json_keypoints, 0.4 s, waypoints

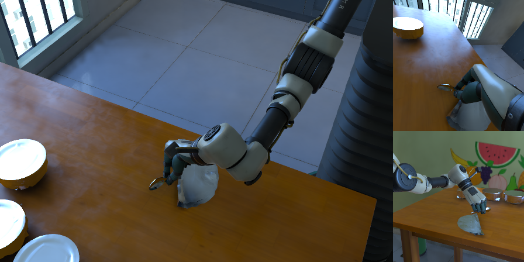R 499 -470 39, 30 -22 -93, -62 -78 -1, 0, tips 12 37 125, 18 45 123, 6 45 63, -10 43 57, -22 42 51. Camera 1053 -134 858, -63 -30 -71, -44 90 2
{"arm": {"points": [463.4, -443.6, 150.8, 505.3, -462.2, 39.5, 492.8, -477.8, 39.2], "thumb": [11.6, 37.5, 124.5], "index": [17.7, 44.7, 123.4], "middle": [6.4, 45.3, 63.3], "ring": [-9.9, 42.9, 56.5], "little": [-21.9, 41.9, 51.3]}}

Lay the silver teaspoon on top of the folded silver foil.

{"arm": {"points": [441.1, -450.6, 150.3, 488.9, -449.7, 39.8, 480.2, -467.6, 37.7], "thumb": [15.6, 45.5, 122.5], "index": [18.7, 41.7, 122.4], "middle": [6.4, 44.2, 65.0], "ring": [-9.9, 42.3, 57.9], "little": [-20.9, 40.9, 53.3]}}
